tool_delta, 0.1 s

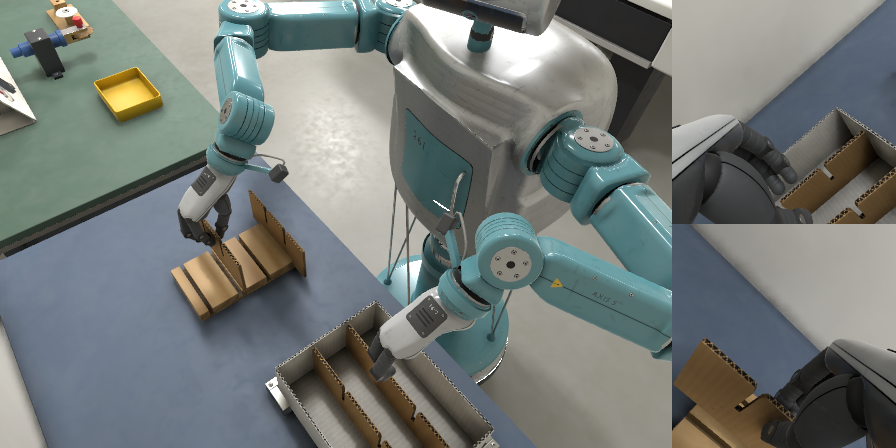R -211 685 542, 0 100 0, -80 0 -60, 2, tips 15 37 124, 21 53 125, 4 54 125. L 85 638 301, -4 100 8, 83 -1 56, 26, tips 15 -27 124, 21 -67 125, 4 -67 125. Base. Camera 811, 0 77 64, 100 0 0

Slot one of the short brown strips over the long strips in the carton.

R505497447500506501498t501510497i500493497m500498499 L515498481501519500501t500501500i500499500m500500500 B500500500
